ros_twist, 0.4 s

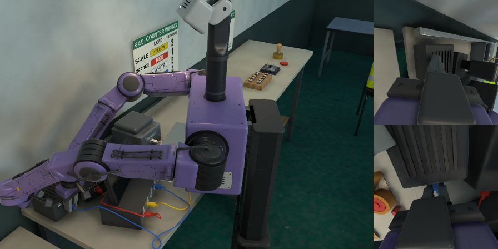R 553 44 47, 17 -8 -98, -43 -90 0, 16. L 659 46 101, 7 -72 -69, -51 -62 60, 0. Base. Camera 73 990 992, 5 -85 -52, -100 -7 1

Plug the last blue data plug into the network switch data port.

right_twist: {linear: {x: 0.000, y: 0.000, z: 0.000}, angular: {x: 0.00, y: 0.00, z: 0.00}}
right_gripper: {position: 0.030}
left_twist: {linear: {x: 0.000, y: 0.000, z: 0.000}, angular: {x: 0.00, y: 0.00, z: 0.00}}
left_gripper: {position: 0.000}
cmd_vel: {linear: {x: 0.000, y: 0.000}, angular: {z: 0.000}}
